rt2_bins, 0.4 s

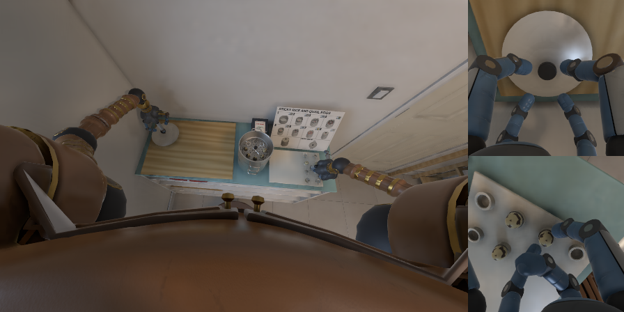R 468 -531 44, 21 -11 -97, -93 27 -23, 96, tips 0 -141 158, 25 0 179, 0 -26 113, -25 0 179. L 669 585 123, 0 0 -100, -70 -71 0, 64, tips 0 42 179, 41 0 179, 0 -41 179, -41 0 179. Base. Camera 96 5 1050, 39 4 -92, 10 -100 0

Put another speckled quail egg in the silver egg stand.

0 129 128 126 128 128 128 131 128 128 128 128 128 128 128 128 128 128 128 128 128 128 128 128 128 128 172 128 128 128 128 128 128 128 128 128 128 128 128 128 128 128
